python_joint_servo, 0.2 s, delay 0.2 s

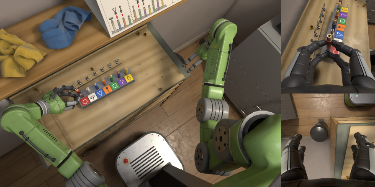R joints 42 -19 91 41 120 148 -11, 389 -471 75, 0 0 -100, 0 100 0, 126, tips 18 -74 147, 18 74 147, -18 74 147, -18 -74 147. L joints 14 -8 78 36 96 -131 56, 550 128 109, 13 -72 -69, -98 -17 0, 9, tips 18 14 146, 18 -11 147, -18 -6 146, -18 5 146. Torso joints 656. Base. Camera 251 58 894, 18 -21 -96, -56 -83 8
right.servo_j([0.726, -0.338, 1.581, 0.721, 2.097, 2.577, -0.200])
right.gripper.move(0.126)
right.move_thumb(0.018, -0.074, 0.147)
right.move_index(0.018, 0.074, 0.147)
right.move_middle(-0.018, 0.074, 0.147)
right.move_ring(-0.018, -0.074, 0.147)
left.servo_j([0.250, -0.142, 1.364, 0.629, 1.673, -2.281, 0.983])
left.gripper.move(0.009)
left.move_thumb(0.018, 0.014, 0.146)
left.move_index(0.018, -0.011, 0.147)
left.move_middle(-0.018, -0.006, 0.146)
left.move_ring(-0.018, 0.005, 0.146)
torso.move(0.656)
base.move(0.000, 0.000, 0.000)

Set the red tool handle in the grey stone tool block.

left.servo_j([0.250, -0.141, 1.331, 0.637, 1.651, -2.253, 0.944])
left.gripper.move(0.000)
left.move_thumb(0.019, 0.004, 0.143)
left.move_index(0.020, 0.003, 0.141)
left.move_middle(-0.018, 0.005, 0.140)
left.move_ring(-0.018, -0.007, 0.141)
